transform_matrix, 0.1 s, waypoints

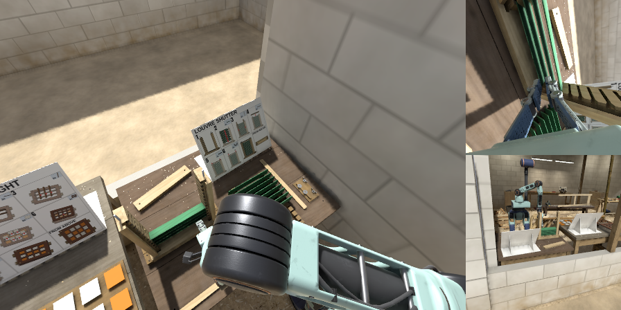R 503 231 152, 72 -5 -69, 70 1 72, 12. Base. Camera 225 285 948, 50 -34 -79, -55 -83 1
matrix: 0.025 0.696 0.718 0.503 0.999 0.013 -0.047 0.231 -0.042 0.718 -0.694 0.152; gripper: 0.012
base: 0.000 0.000 0.000

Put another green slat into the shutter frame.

matrix: 0.043 0.929 0.367 0.473 0.994 -0.003 -0.109 0.087 -0.100 0.369 -0.924 0.125; gripper: 0.011
